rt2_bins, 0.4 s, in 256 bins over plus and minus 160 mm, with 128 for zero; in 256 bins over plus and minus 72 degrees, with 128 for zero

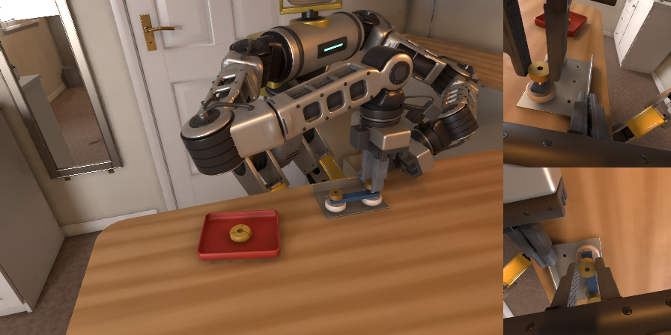R 360 -212 835, 0 0 -100, 86 -51 0, 25. L 316 -165 802, -50 -74 -45, -83 56 0, 3. Base. Camera 612 -709 1189, -67 55 -51, 67 73 -9

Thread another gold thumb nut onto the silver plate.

0 130 129 128 128 128 128 255 128 128 128 128 128 128 254 128 128 128
